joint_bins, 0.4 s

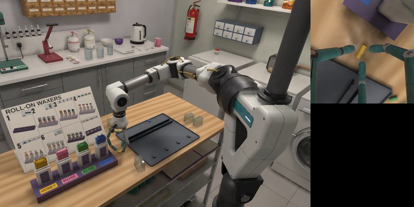R joints 48 74 -63 101 -104 78 -100, 426 -389 27, 0 0 -100, 59 -81 0, 34, tips 0 -24 200, 20 11 199, -20 11 199. Torso joints 441. Base. Camera 395 517 811, -13 -86 -49, -99 11 6

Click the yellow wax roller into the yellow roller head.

126 126 127 126 126 125 128 49 128 128 128 128 128 128 128 128 128 128 128 128 128
